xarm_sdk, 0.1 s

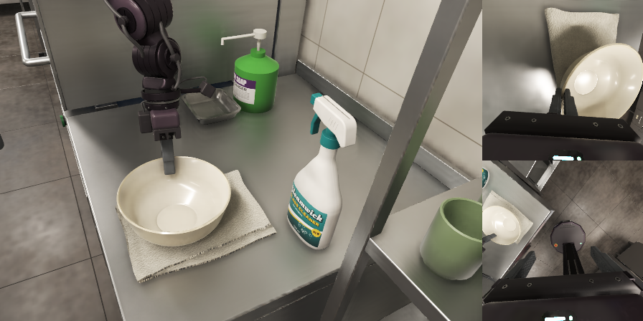R 303 55 360, 0 0 -100, 0 -100 0, 110. L 289 437 72, 17 -25 -95, 52 -80 30, 5. Camera 566 -62 547, -20 75 -63, 95 30 6
right.set_servo_cartesian([302.9, 55.4, 359.9, 179.9, 0.1, 0.1])
right.set_gripper_position(850)
left.set_servo_cartesian([289.4, 436.7, 71.8, 162.3, -0.1, 33.2])
left.set_gripper_position(37)

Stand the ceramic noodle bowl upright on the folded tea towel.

right.set_servo_cartesian([302.7, 55.1, 359.9, 179.9, 0.0, 0.1])
left.set_servo_cartesian([289.3, 436.0, 71.8, 161.7, -0.1, 33.3])
left.set_gripper_position(292)
